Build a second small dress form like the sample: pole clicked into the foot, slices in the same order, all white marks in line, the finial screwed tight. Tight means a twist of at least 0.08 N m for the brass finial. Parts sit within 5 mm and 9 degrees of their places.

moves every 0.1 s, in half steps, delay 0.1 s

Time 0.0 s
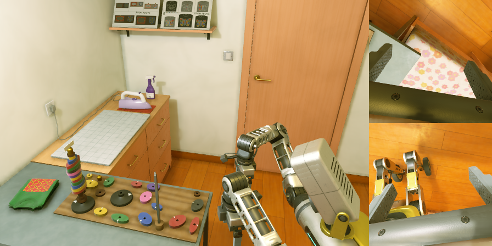C528 R558704491501600500489500599110e604669543 L533692418500600500512500401110e564670361

hold
R500496500 L500496500
R500488500e500488500 L500488500e500488500
R500476500e500474500 L500476500e500476500
R500466500e500464500 L500466500e500464500
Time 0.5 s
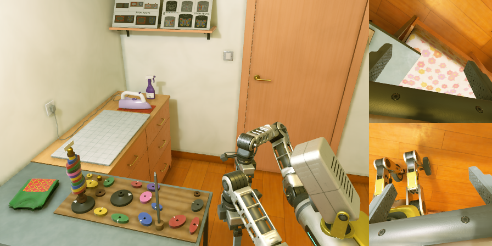C528 R558702491501600500489500599110e604668543 L533690418500600500512500401110e564669361

R500456500e500458500 L500456500e502458501
R500446500e499452497 L500446500e502452504
R500448500e501452498 L500448500e502454504
R500456500e500458500 L500456500e500458500
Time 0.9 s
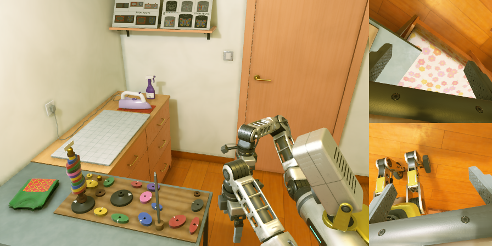C528 R558692491501600500489500599110e604659542 L533680418500600500512500401110e564659362

R500460500e500460500 L500460500e500460500
R500464500e500462500 L500464500e499462497
R500462500e500460500 L500462500e500460500
R500460500e500460500 L500460500e500460500
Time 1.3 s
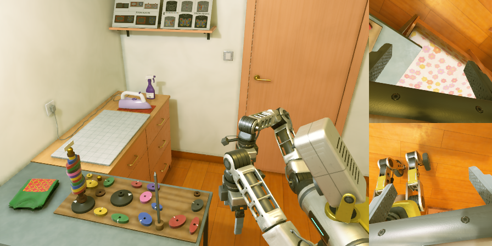C528 R558683491501600500489500599110e604650542 L533671418500600500512500401110e564650362

R500462500e500460500 L500462500e500460500
R500462500e500462500 L500462500e500460500
R500460500e500462500 L500460500e500462500
R500462500e500462500 L500462500e500462500
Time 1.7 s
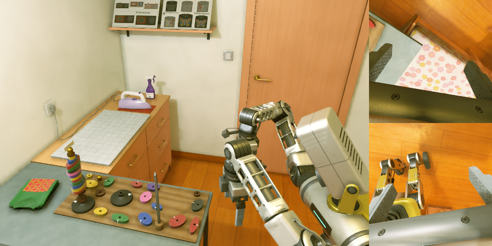C528 R558674491501600500489500599110e604641542 L533662418500600500512500401110e564642362

R500464500e500462500 L500464500e498462499
R500462500e500460500 L500462500e498462499
R500460500e500460500 L500460500e500460500
R500462500e499462502 L500462500e500460500
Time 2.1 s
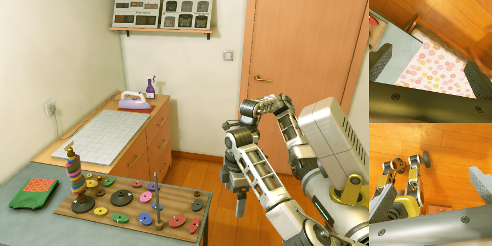C528 R558666491501600500489500599110e604633542 L533654418500600500512500401110e564633362

R500470500e498466503 L500470500e498464496
R500482500e499476504 L500482500e496476495
hold
R500498500
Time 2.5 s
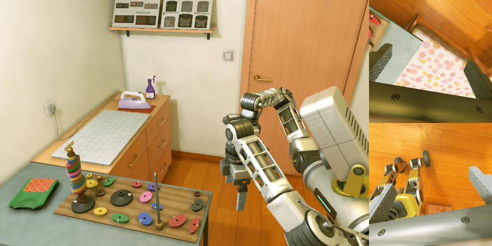C528 R558660491501600500489500599110e604625543 L533648418500600500512500401110e564626361

hold
hold
L500498500
hold
B500500497
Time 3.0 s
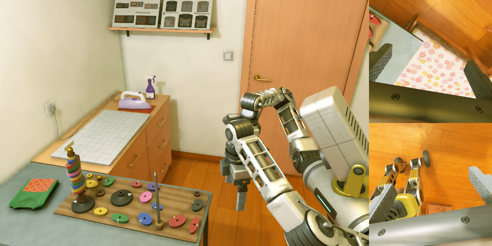C528 R558660491501600500489500599110e604625543 L533648418500600500512500401110e564626361

B500500492
B500500486
B500500480
B500500475
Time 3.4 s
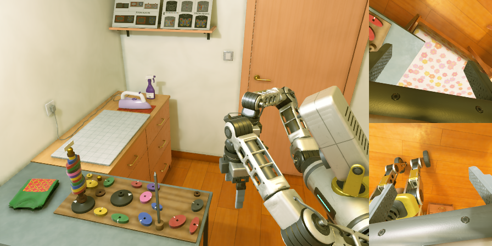C528 R560660494501600500492500600110e607625543 L533648421500600500509500400110e562626363

B500500469
B500500464
R502500501 L501500503 B500500459
B500500455
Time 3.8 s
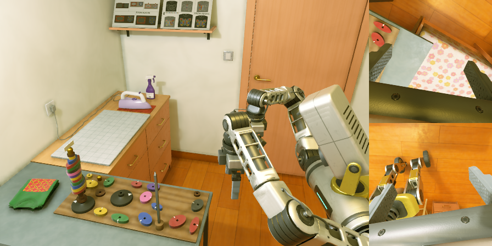C528 R567660501501600500502500600110e618625545 L533648431500600500499500400110e557626370

B500500450
B500500446
B500500441
B500500437
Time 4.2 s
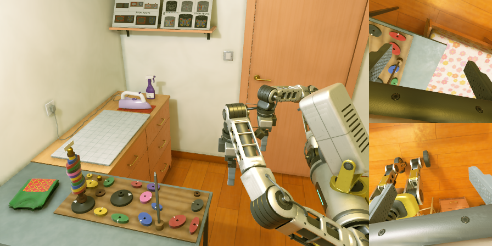C528 R580660510501600500517500598110e636626547 L535648447500600500483500401110e549626382

B500500434
R502500501 B500500431
B500500427
B500500424
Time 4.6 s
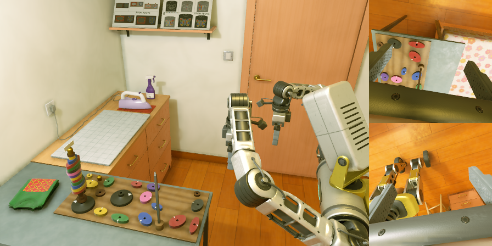C528 R598660520500600499537500593110e660626544 L542648467500600500463500407110e542626400

B500500422
B500500420
B500500418
L502498501 B500500417
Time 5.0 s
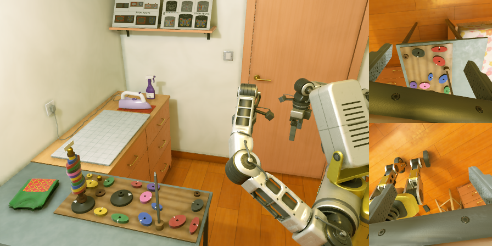C528 R622660525500600499558500581110e687626534 L555648488500600500442500419110e539626422

B500500416
L500500500 B500500415
B500500414
B500500414
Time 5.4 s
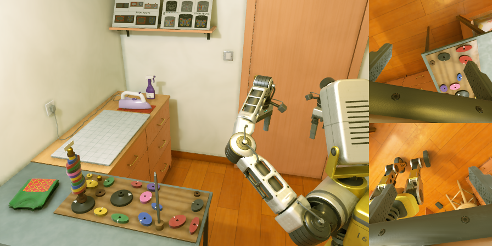C528 R648660525500600499577501564110e713626517 L573648506500600500423500436110e542626447

B500500415
B500500416
B500500418
B500500419
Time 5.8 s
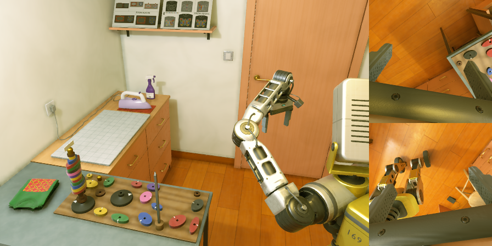C528 R673660518500600499591501542110e734626493 L596648519500600500409500458110e550626470

B500500421
B500500423
B500500425
B500500428
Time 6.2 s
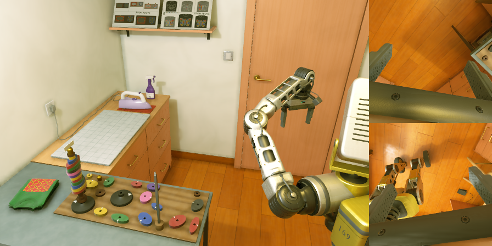C528 R694660506500600499598501519110e748626467 L619648525500600500402500481110e563626489

B500500432
B500500435
B500500439
B500500443
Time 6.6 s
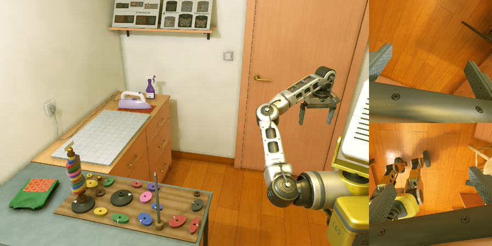C528 R710660492499600499600501498110e754626442 L640648526500600500400500502110e578626502

B500500447
B500500452
R499500502 B500500457
B500500461
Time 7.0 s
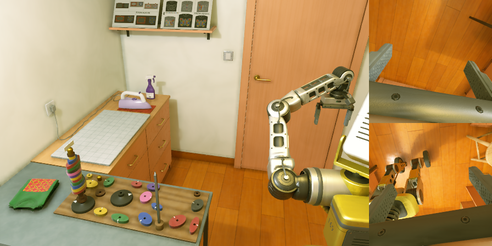C528 R719660479499600500598500482110e755626422 L656648524500600500401500517110e591626510

L497500501 B500500466
B500500472
B500500478
B500500483
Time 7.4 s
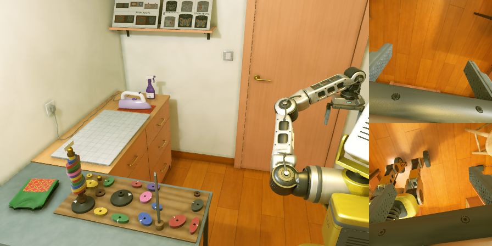C528 R724660471499600500596500473110e754626410 L665648521500600500404500527110e600626514

R499500502 B500500488
B500500494
B501500499
B504500503
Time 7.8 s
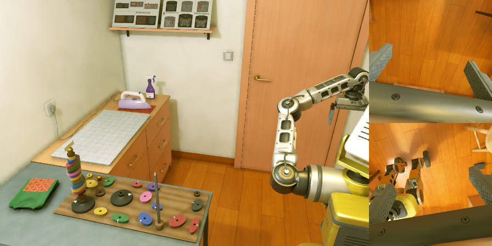C528 R725660469499600500595500470110e753625405 L668648520500600500404500530110e604626516

B509500507
B513500510
R501500503 B518500513
L499500502 B522500517
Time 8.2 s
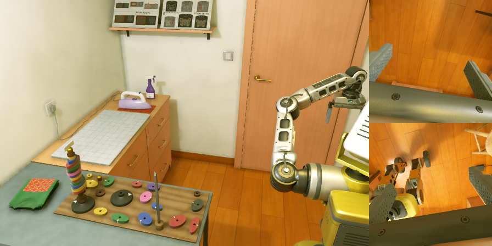C528 R725660475499600500596500472110e755625411 L667648525500600500404500527110e603626518

B527501521
B531501524
B535501526
B539501530
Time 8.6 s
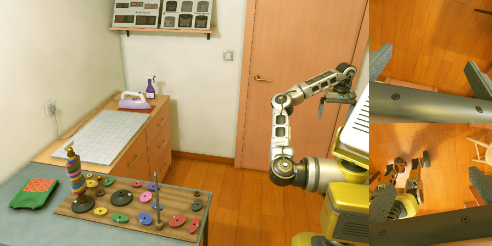C528 R725660493500600500598500479110e758625429 L663648539500600500402500521110e600626527

B543501533
B547501536
B550502538
R499500502 B553502541
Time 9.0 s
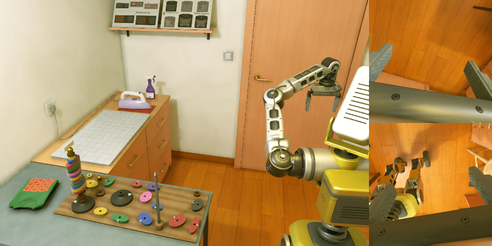C528 R722660521500600499599500489110e762625459 L656648560500600500401500511110e595626541

L497500501 B556502543
R499500502 B559503545
B562503547
B564503550
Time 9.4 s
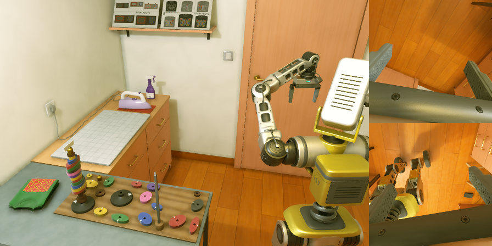C528 R715660556500600499600500502110e762625500 L644648587500600500400500497110e586626559

R499500502 B567503552
B569503553
B570503554
B571504555
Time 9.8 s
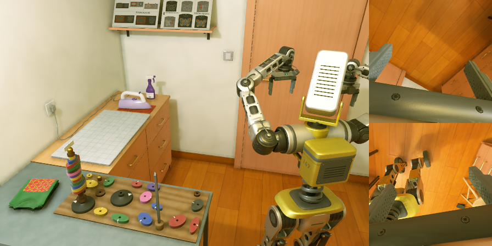C528 R699660596500600499598500518110e755625547 L625648615500600500402500481110e572626578

B573504556
B574504556
B574504557
B574504557
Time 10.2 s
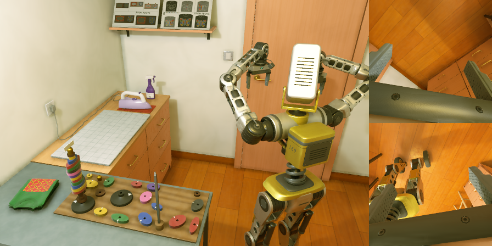C528 R676660636500600499594500535110e739625597 L599648642500600500406500465110e553626597

B575504557
B575504557
B574504557
B573504556
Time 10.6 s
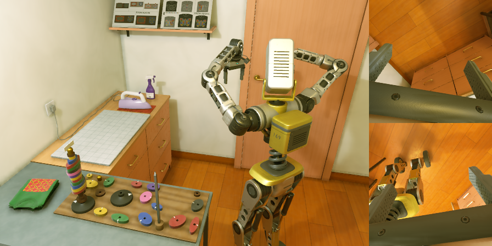C528 R645660673500600499586500551110e714625645 L568648665500600500414500449110e531626612

L499500497 B572503555
B570503555
B569503554
B567503552
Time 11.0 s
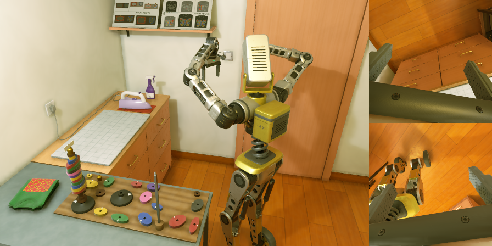C528 R610660702500600499576500564110e683625687 L536648681500600500424500435110e508626623

B565503549
B562503548
B560503546
B557502544
